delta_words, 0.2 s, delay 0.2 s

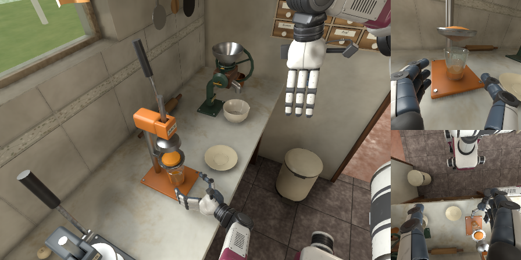R 269 344 481, 19 98 -11, -48 -1 -88, 126, tips 0 -75 145, 23 74 147, 0 74 147, -23 74 147. L -51 731 461, -68 8 73, 73 0 68, 102, tips 0 60 145, 23 -59 146, 0 -59 146, -23 -59 146. Camera 804, -3 69 72, 100 5 0

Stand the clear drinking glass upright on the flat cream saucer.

R right 0 L left 38 down 9 away 41 tipaway 0 open 1t500500500i500500500m500501500r500500500
